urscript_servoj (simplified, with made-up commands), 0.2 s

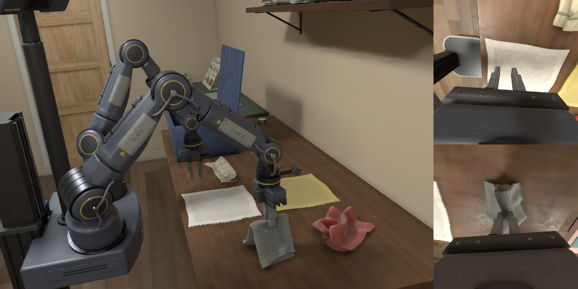R joints -21 51 -30 82 4 51 -13, 551 -191 110, 0 0 -100, 20 -98 0, 12. L joints -21 32 -31 117 -7 33 91, 402 237 102, 0 0 -100, 100 0 0, 24. Torso joints 546. Base. Camera 231 -1137 711, 18 93 -33, 97 -21 -8
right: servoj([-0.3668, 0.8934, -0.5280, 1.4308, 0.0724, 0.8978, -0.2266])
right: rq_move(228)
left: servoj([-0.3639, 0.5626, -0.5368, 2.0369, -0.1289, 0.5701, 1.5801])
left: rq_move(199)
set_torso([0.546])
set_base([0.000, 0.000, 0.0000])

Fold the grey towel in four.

right: servoj([-0.3638, 0.8683, -0.5329, 1.4152, 0.0637, 0.9355, -0.2344])
right: rq_move(239)
